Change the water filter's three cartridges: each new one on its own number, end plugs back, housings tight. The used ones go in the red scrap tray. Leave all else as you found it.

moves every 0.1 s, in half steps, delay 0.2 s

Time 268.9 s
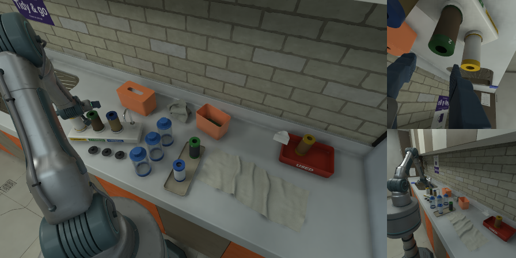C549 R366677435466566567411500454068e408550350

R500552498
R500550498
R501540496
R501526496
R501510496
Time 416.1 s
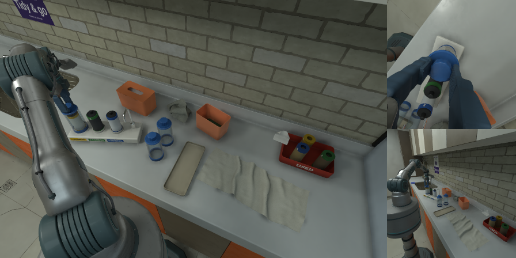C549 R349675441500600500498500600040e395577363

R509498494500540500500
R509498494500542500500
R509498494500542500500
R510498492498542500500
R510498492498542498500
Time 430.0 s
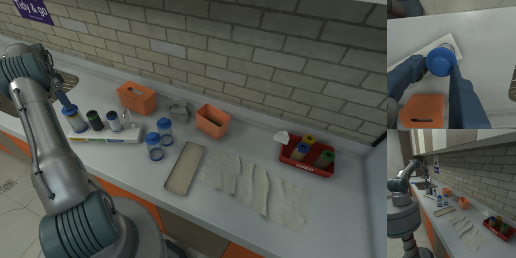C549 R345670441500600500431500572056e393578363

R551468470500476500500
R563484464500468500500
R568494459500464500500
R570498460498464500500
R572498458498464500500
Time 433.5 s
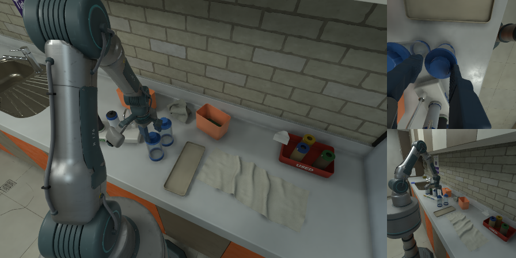C549 R451685395500600500441500419057e447538345

R500496498
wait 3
R500498498
hold
hold
R500498498
hold
hold
R504500499500500500497
R508502500500500500491
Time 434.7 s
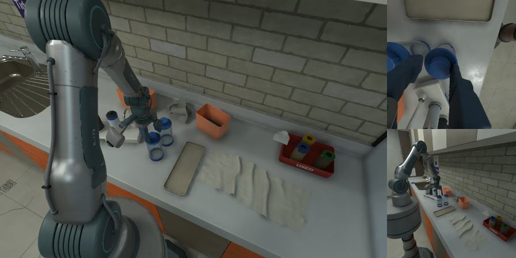C549 R451685395500600500441500419057e447539346

R508502502
R504500501
R502498500
hold
R502498498500500500490
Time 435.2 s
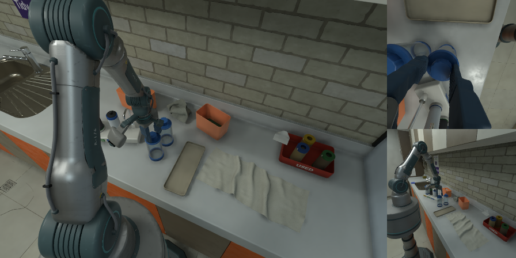C549 R452686396500600500441500419048e448540347

hold
hold
hold
R501498496500500500490
R501498496500500500490
R501498496500500500490
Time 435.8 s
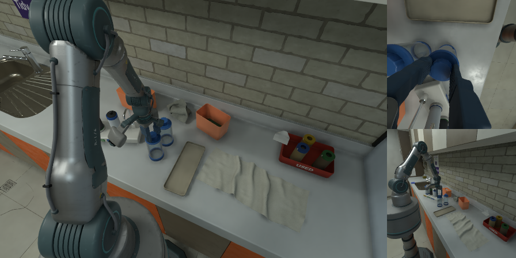C549 R452686396500600500441500419041e448540347

hold
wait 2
R498488498
R499476496
R500458498
R499446496502498500500
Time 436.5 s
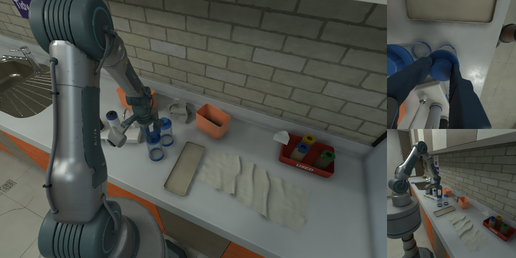C549 R452686396500600500441500419040e448540347

R491436496502490500500
R478436495500482500500
R466442497500472500500
R458452495500466500500
R455456492500464500500
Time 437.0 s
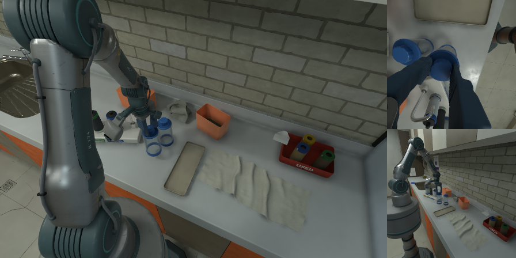C549 R450673395500600500447500415040e446533337

R455456490500462500500
R455456490500462500500
R453458490500462500500
R453458492500462500500
R453458492500462500500
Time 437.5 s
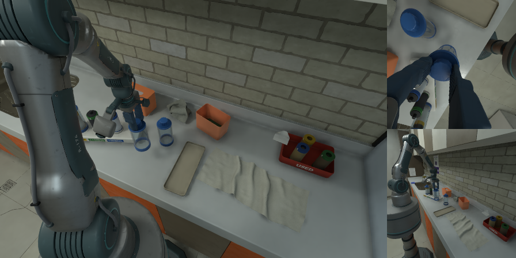C549 R439662394500600500476500403040e441528329

R454456494500462502500
R456456497502462502500
R457458499502462500500
R455462501500464500500
R454466504500464500500
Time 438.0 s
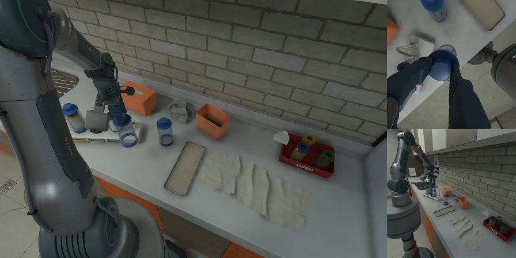C549 R428653393500600499506499400040e437525322

R455468511500462502500
R458468516502462500500
R461470520502462500500
R459472522500462500500
R458474526500462502500
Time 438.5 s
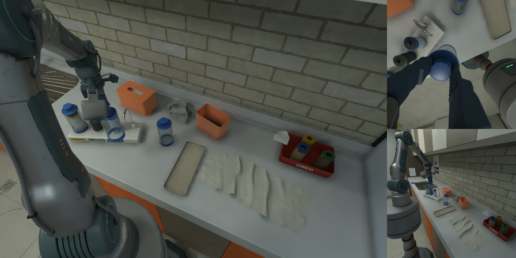C549 R416644396500600499541499409040e433525320

R457476530502462502500
R456478534502462500500
R456478536502462500500
R455478537502464500500
R458478536502464500500
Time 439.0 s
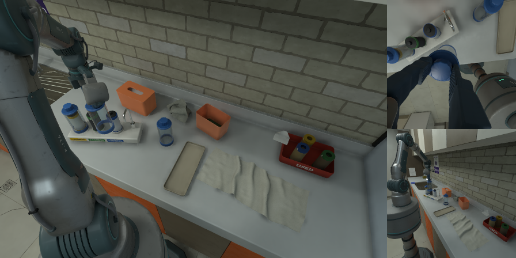C549 R405639403500600499569499428040e429527324

R460478534502462500500
R460480534502462502500
R461480537500462502500
R465484540500462500500
R468488542502462500500
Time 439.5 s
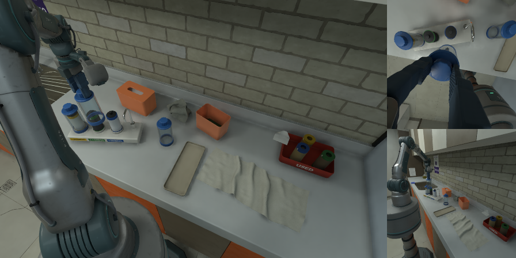C549 R394634413500600500589500455040e424531331

R470492545502462500500
R470494545502464502500
R470496547502464502500
R472496545502464500500
R475498542502464500500
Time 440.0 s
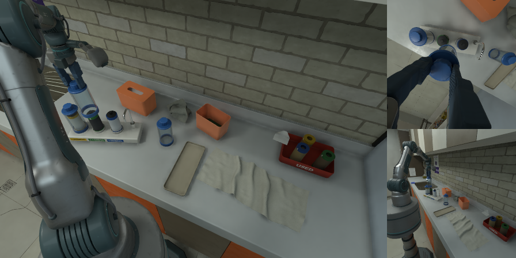C549 R386632425501600499599499487040e419538341

R480506537502470500500
R489524522502480502500
R496538509
R500538500502498500500
R501526496
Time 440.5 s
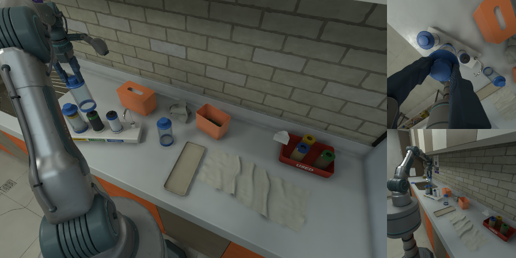C549 R380634435500600499599500514040e415547350

R499510496
R501502496
hold
hold
hold
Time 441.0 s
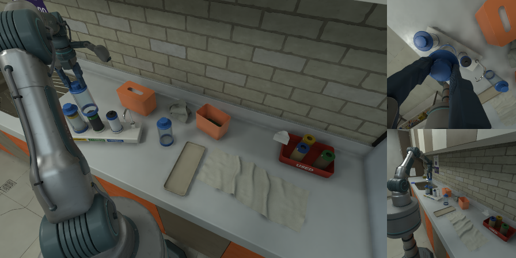C549 R379641436500600500599500515040e414548351

R499502496
R497512497
R497528497
R498538500
R500546498
R500548498
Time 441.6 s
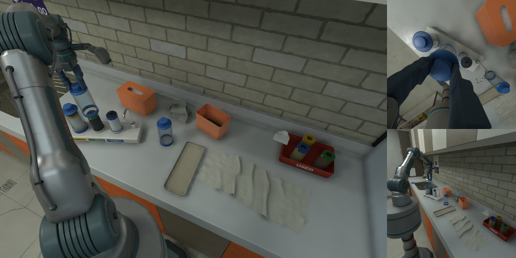C549 R379644436500600500599500515040e414549352

R501552496
R500552498
R502552498
R502552498
R503548497
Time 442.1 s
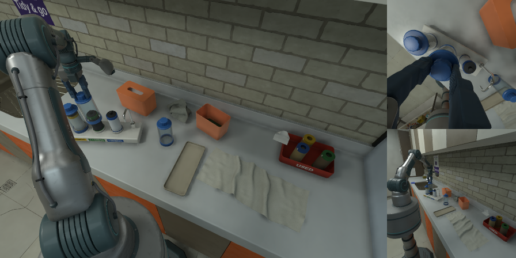C549 R379656436500600500599500515040e412554356

R501542496
R501530496
R501520496
R501508496
hold
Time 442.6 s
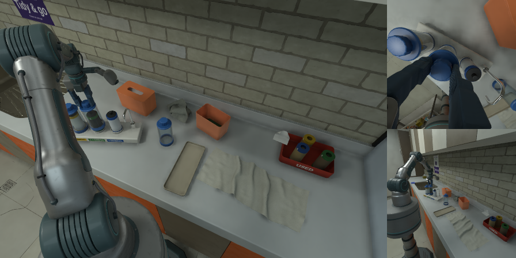C549 R379670436500600500599500515040e411559359

hold
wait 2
R501498496
R501500494
R501502494
R501502494
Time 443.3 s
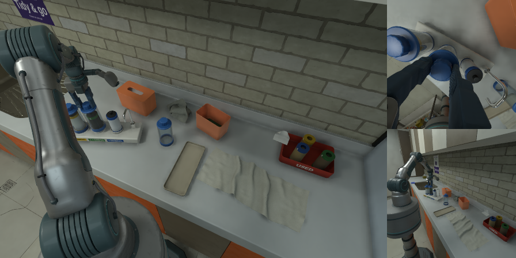C549 R379672436500600500599500515040e411559359

R501502496
R501502496
hold
hold
hold
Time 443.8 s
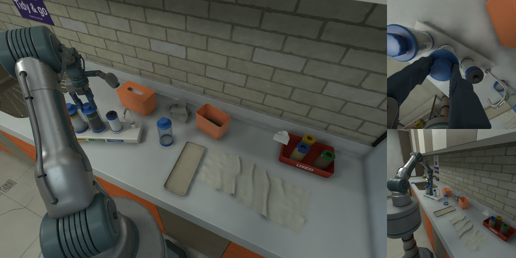C549 R379673436501600500599500515040e410560360

R501498496500506502500
R501500496500514502500
R501500494500522500500
R499500494500528500500
R500500492500536500500
R500500490500544500500
R499500487500552500500
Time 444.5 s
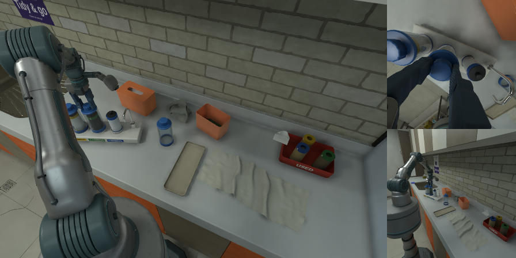C549 R379673435501600500600499502040e410560360

R499500487500558500500
R499500487500562500500
R496500489500562500500
R496500489500562502500
R494500491500562502500
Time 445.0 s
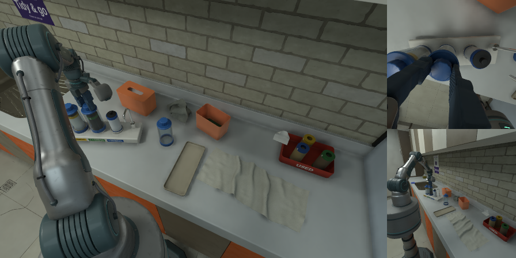C549 R379673433500600500591499458040e410558358

R494500491500562502500
R493500492500562500500
R491500492500562500500
R491500494500562500500
R491500494500562500500
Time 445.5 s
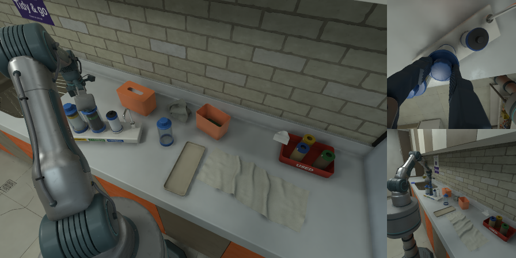C549 R377673431500600500557499418040e410557357

R491500496500562502500
R491500496502562502500
R492500498502562502500
R492500498500562500500
R492500500502562500500
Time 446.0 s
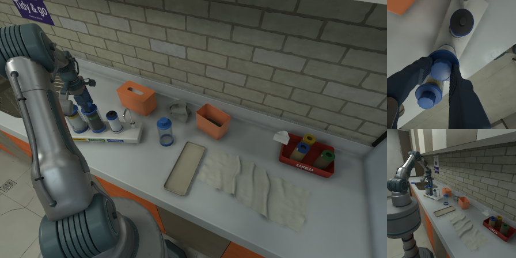C549 R375673430500600499506499400040e408557357

R494500501502562500500
R493500503502562500500
R493500503502562500500
R493500503502562500500
R495500503502562500500
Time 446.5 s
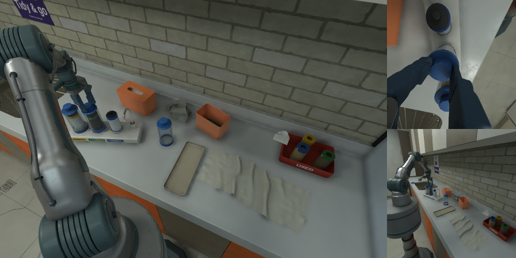C549 R372673430500600499459499409040e407558357

R495500503502562500500
R497500505502562500500
R499500506502562500500
R499500506502562500500
R501500506500562500500
